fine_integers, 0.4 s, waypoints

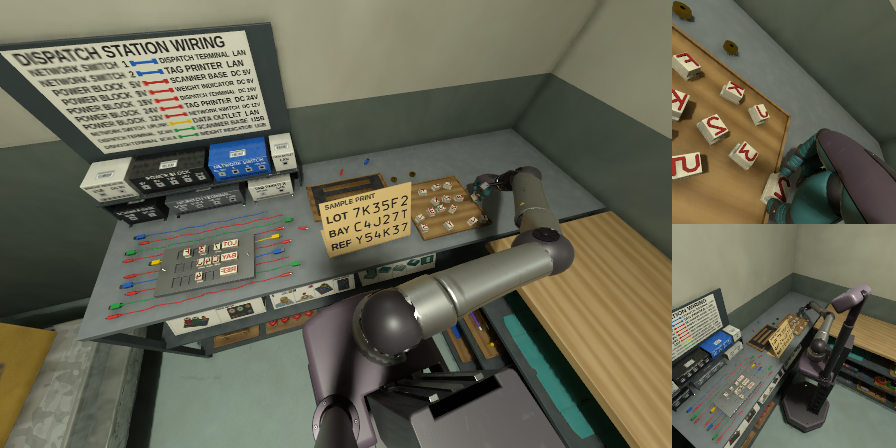R 417 -635 64, -2 -11 -99, 98 -20 0, 11, tips 15 28 124, 15 66 125, 7 44 71, -10 40 62, -21 39 56. Base. Camera 9 127 773, 54 -18 -83, -32 -95 0
41680,-63450,6377,23779,19316,-1376,1135,1501,2839,12419,1492,6594,12483,661,4353,7075,-965,4019,6236,-2087,3940,5617,0,0,0

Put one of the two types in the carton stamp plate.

41679,-63439,7393,23787,19328,-1368,0,1614,4522,11924,1731,4998,11989,668,4358,6571,-963,4070,5810,-2089,3991,5335,1,-16,0
